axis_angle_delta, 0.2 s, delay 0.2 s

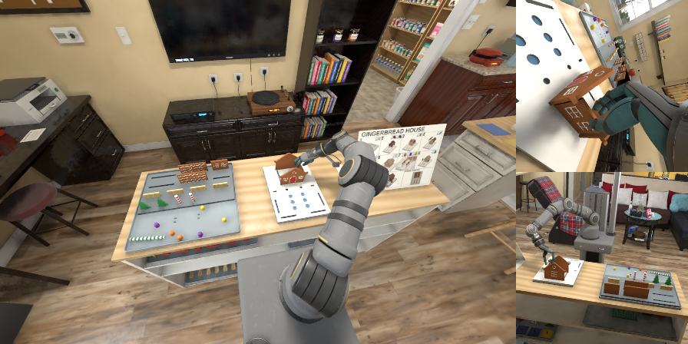R 550 -164 934, 33 8 -94, 2 100 9, 16, tips 12 24 105, 20 52 106, 6 53 105. Base. Camera 16 144 1554, 64 -11 -76, -17 -98 0

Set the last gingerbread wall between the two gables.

position: 0.0 0.0 1.9; rotation: 0.83 0.55 0.09 0.1; gripper: 2.2; thumb: 0.1 -0.3 0.0; index: 0.0 0.4 0.0; middle: 0.0 0.3 0.0
